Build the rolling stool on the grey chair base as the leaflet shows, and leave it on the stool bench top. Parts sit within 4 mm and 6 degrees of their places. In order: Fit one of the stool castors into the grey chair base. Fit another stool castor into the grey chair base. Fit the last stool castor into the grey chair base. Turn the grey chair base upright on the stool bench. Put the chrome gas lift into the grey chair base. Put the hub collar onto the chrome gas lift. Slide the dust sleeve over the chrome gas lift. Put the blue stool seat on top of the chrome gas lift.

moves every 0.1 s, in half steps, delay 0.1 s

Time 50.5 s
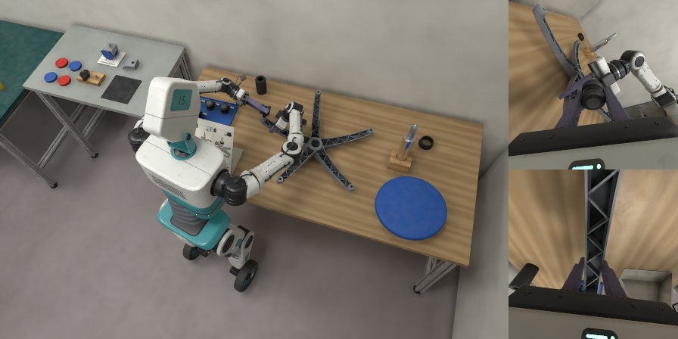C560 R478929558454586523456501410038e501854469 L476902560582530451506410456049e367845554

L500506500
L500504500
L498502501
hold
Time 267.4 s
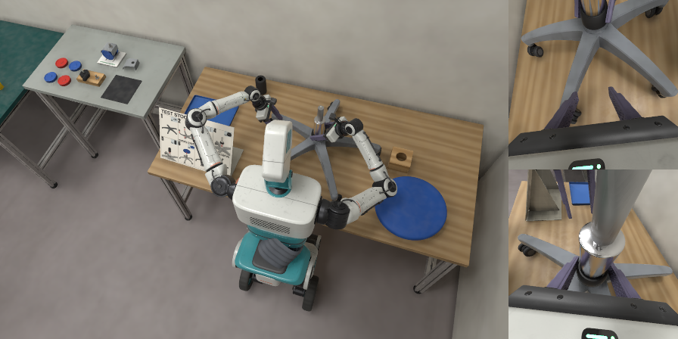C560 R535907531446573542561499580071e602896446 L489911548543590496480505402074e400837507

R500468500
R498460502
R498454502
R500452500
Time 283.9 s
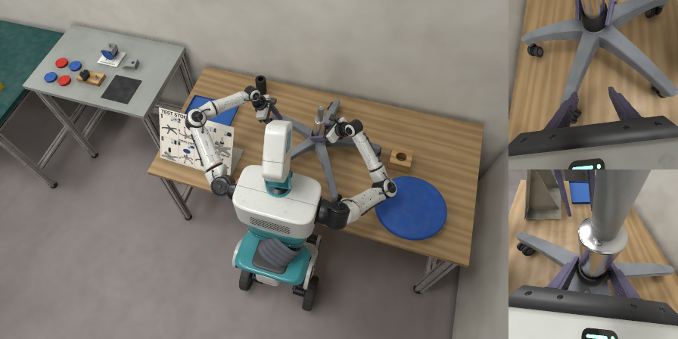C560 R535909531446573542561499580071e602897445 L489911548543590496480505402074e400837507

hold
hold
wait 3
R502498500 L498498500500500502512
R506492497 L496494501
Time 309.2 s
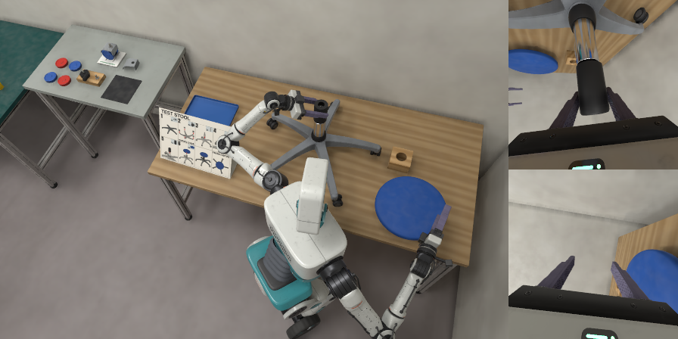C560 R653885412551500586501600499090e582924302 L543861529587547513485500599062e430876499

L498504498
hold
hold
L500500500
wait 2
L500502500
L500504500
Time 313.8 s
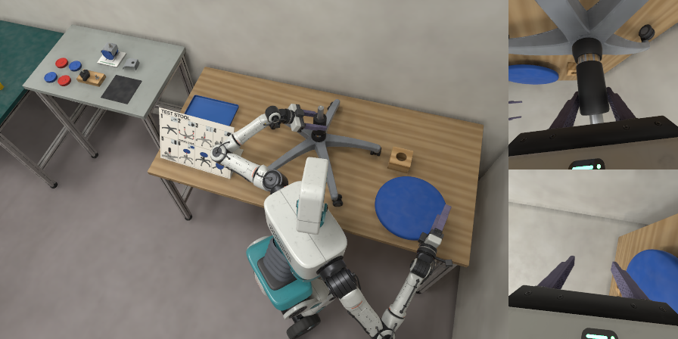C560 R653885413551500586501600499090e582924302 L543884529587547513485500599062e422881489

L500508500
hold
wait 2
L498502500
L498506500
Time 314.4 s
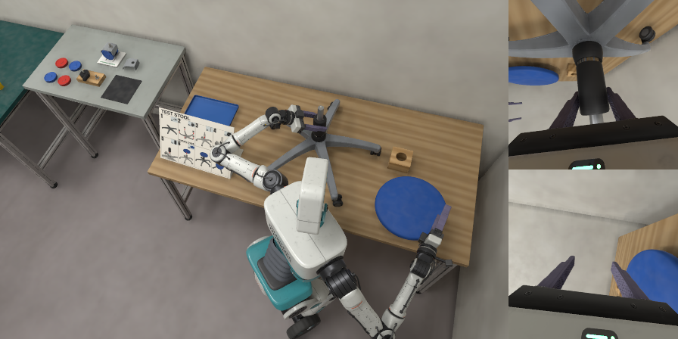C560 R653885413551500586501600499090e582924302 L543886529587547513485500599062e422881488

L500508500
L500510500
L500512500
L500516500
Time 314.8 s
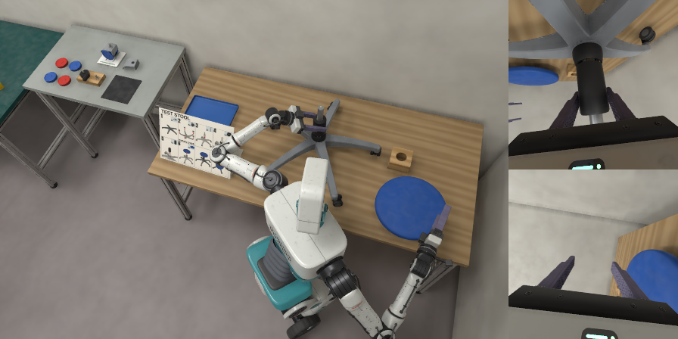C560 R653885412551500586501600499090e582924302 L543886529588546513485500599062e421881487

L500520500
L500522500
L500524500
L500526500
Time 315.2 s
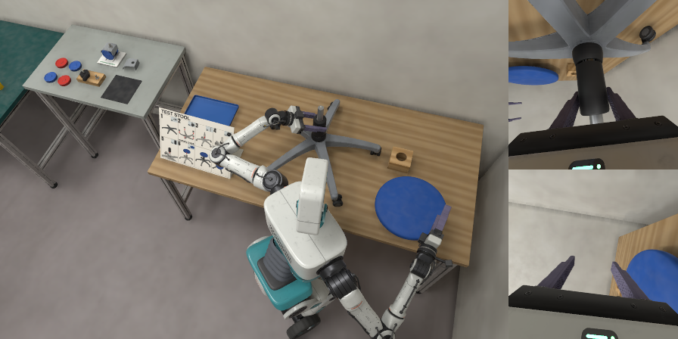C560 R653885412551500586501600499090e582924302 L543886529588545513485500599062e421882487

L500528500
hold
hold
L500524500
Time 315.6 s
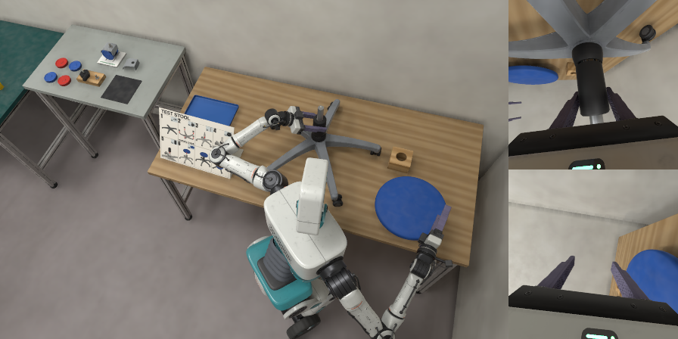C560 R653885412551500586501600499090e582924302 L543886529589544513485500599062e421882487

L500520500e503504504
L500514500
L500508500
L500504500
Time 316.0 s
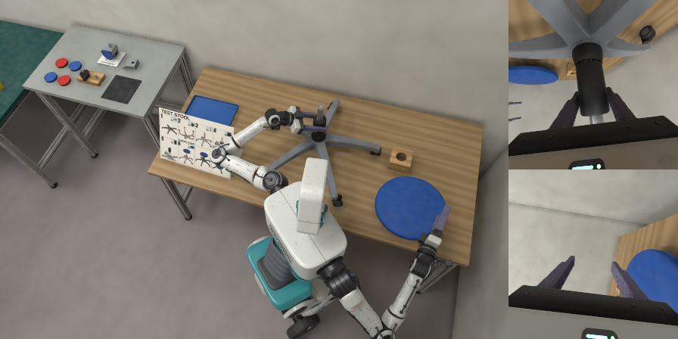C560 R653885412551500586501600499090e582924302 L543887529588545513485500599062e421883487

L500502500
L500500500
hold
hold
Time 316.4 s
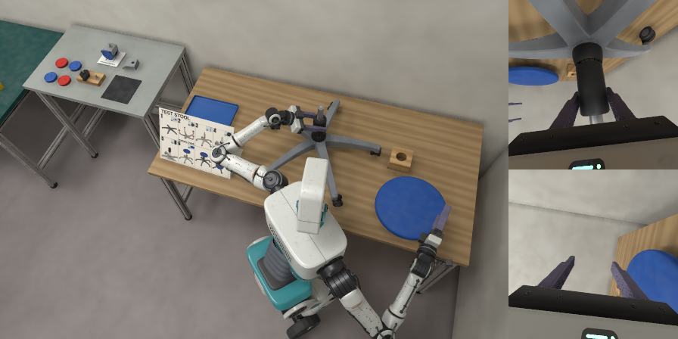C560 R653885412551500586501600499090e582924302 L543887529588547513485500599062e421882488

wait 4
L500502500500500500522
hold
hold
hold
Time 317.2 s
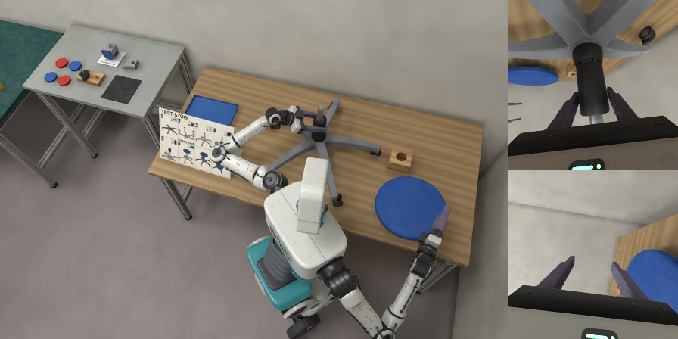C560 R653885413551500586501600499090e582924302 L543887529588547513485500599084e421882488

hold
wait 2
R500500500500500500474 L496498499
R498502498 L491496498
R493504495 L477488496
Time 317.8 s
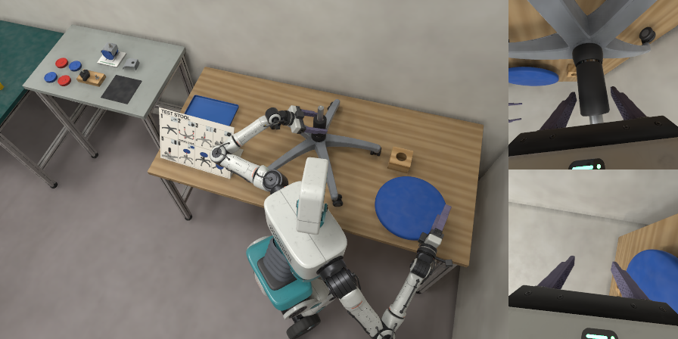C560 R653885413551500586501600499090e582924302 L543887529587547513485500599084e421882487

R489508494500498500500 L462480495
R480512490 L452472493
R471516485500498500500 L446470492e491518475
R464518481500496500500 L444470493498500500500
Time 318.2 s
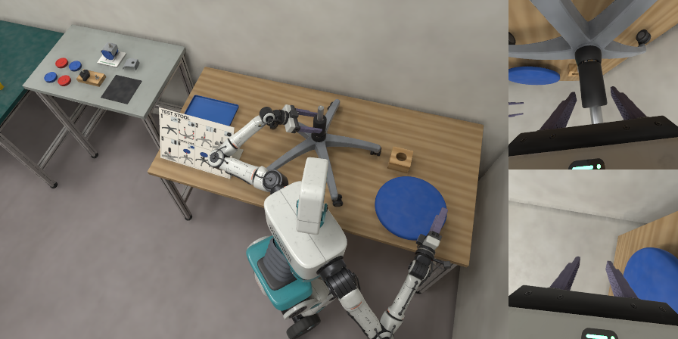C560 R650887411550500586501600499064e579924299 L535882528588547513485500599084e419884483

R459522479500496500500 L446470494496500501500
R459524479500496500500 L457472500489500498500
R459522479500496500500 L469478508483500497500
R458524482500496500500 L479480516477500496500
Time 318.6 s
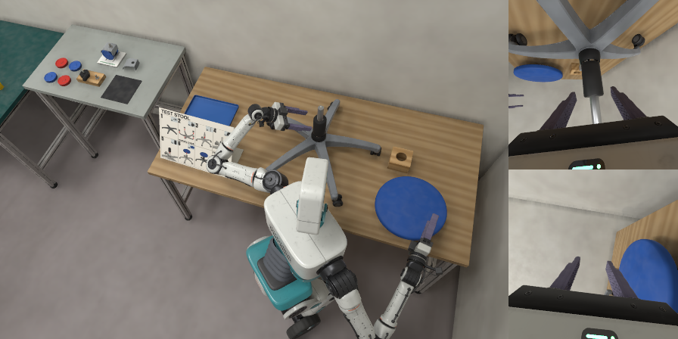C560 R642891406548500588501600499064e571922291 L524876527588547512485504599084e417887479

R457526480500496500500 L483482520473500495500
R459526479500494500500 L486484521470498494500e511492522
R459524479e472450449 L486484521470498494500
R459524479500496500500e474448452 L486484521473498495500
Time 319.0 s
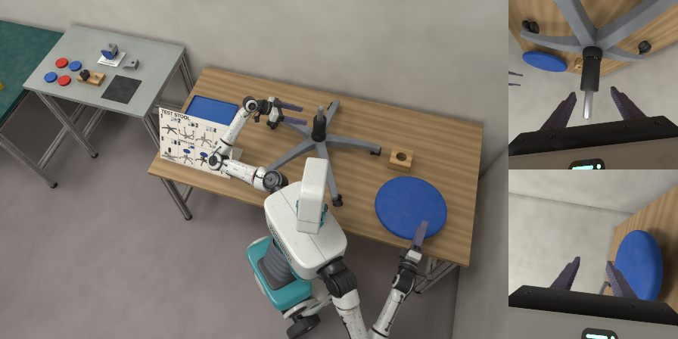C560 R632897402545500589501600499064e562917281 L519871531589545503485524596084e419884482

R460524481500496500500 L484484522473498495500
R464526483500496500500 L486484521470498494500
R468526484500496500500 L486482523470498494500
R473530489 L486482523471498496500
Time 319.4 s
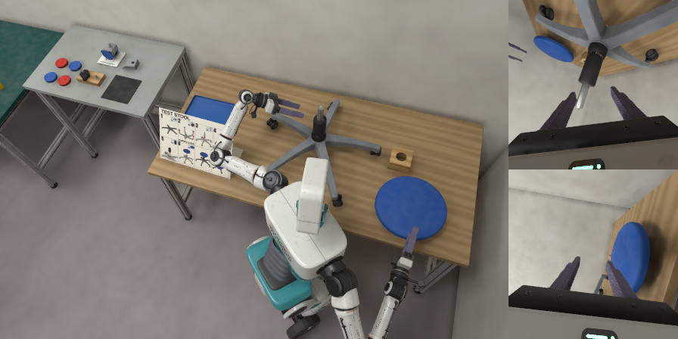C560 R623903397542500591501600499064e559900269 L515867536592539493486549586084e421881488

R482532493500498500500 L484482523473498495500
R489534498 L486484521472498493500
R494536501 L486484521470498494500
R498534500 L486482523471500496500
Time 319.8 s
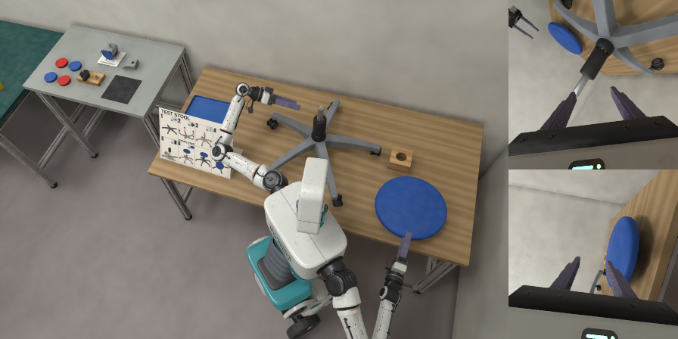C560 R619909396541501591500600499064e561894267 L512863541593534487487565575084e423879491

R498536500 L486478523473500495500e519492523
R498536502 L486480523470498494500
R498538502 L486480523470498494500
R498538502 L486480523473498495500
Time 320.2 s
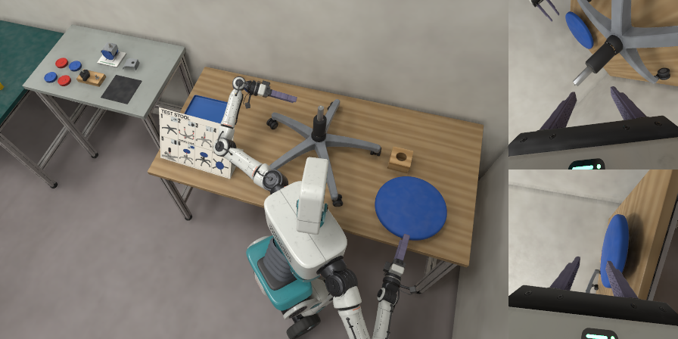C560 R619917396541500591501600499064e563895268 L509859546595526480490581558084e427876495

R499538504 L487480525473498495500
R499538504 L487480525470498494500
R499536504 L487480525470498494500
R496536503 L487480525471498496500
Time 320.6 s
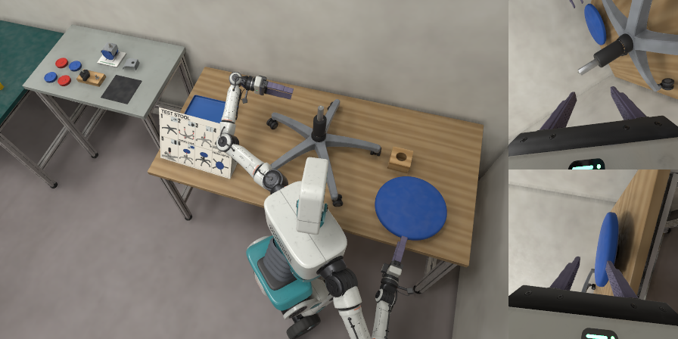C560 R618925397541500591501600499064e565899270 L506854552596517476493592538084e430873500

R498534500 L487480525471498496500
R498532500 L486482523472498493500
R498528502 L486482523472498493500
R498522502 L488484523475500495500
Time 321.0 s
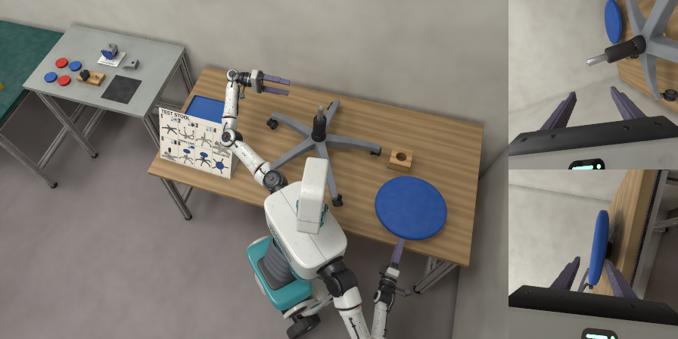C560 R618933397541500591501600499064e565902272 L503850557596507475497599517084e435871504

R500514502 L489486518479500496500
R500508500 L494490511487498496500
L497496507494498499500
hold
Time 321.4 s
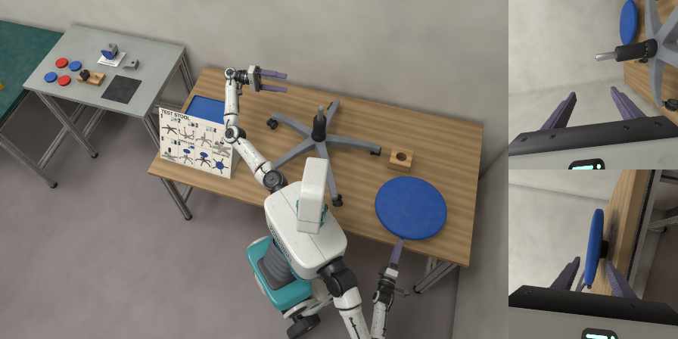C560 R618937398541500591501600499064e565904273 L501847561597500475500600501084e438869506

hold
hold
R500500502
R502500508
R506500519
